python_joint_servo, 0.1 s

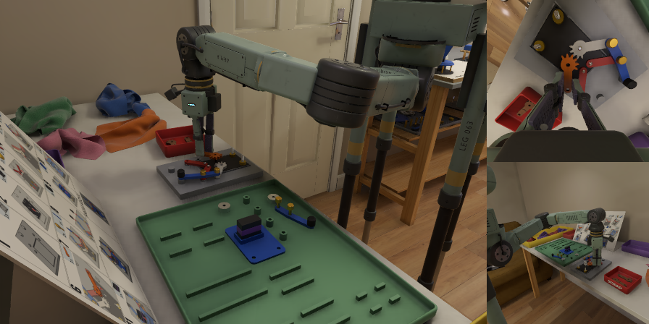R joints -8 99 83 108 79 94 -32, 548 -343 56, 0 0 -100, 93 36 0, 13. Torso joints 589. Camera 1118 265 436, -68 -57 -45, -64 76 1
arm.servo_j([-0.141, 1.732, 1.444, 1.887, 1.379, 1.641, -0.557])
arm.gripper.move(0.013)
torso.move(0.589)

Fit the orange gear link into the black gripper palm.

arm.servo_j([-0.144, 1.729, 1.448, 1.892, 1.383, 1.637, -0.558])
arm.gripper.move(0.008)
